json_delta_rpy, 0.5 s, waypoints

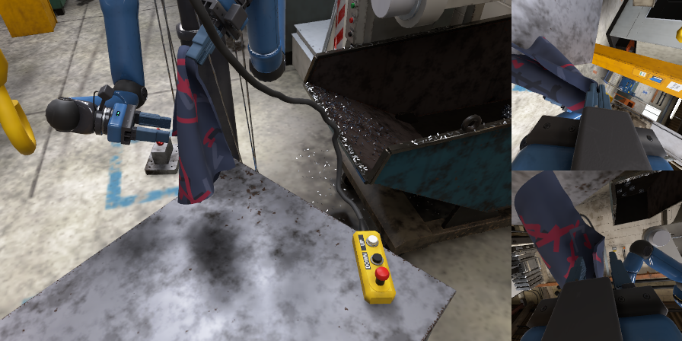R 494 -156 1083, 12 94 -31, -99 13 0, 46. L 577 -54 1292, 48 -67 -57, 33 -46 82, 4. Camera 1293 -76 1623, -73 12 -67, 22 97 -6

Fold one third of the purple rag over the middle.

{"right": {"position": {"x": 5.0, "y": 34.7, "z": -11.1}, "rotation": {"roll": 0.2, "pitch": 0.0, "yaw": 0.5}}, "left": {"position": {"x": -0.3, "y": 0.0, "z": 0.3}, "rotation": {"roll": -0.1, "pitch": -0.1, "yaw": -0.1}, "grip": 0.02}}
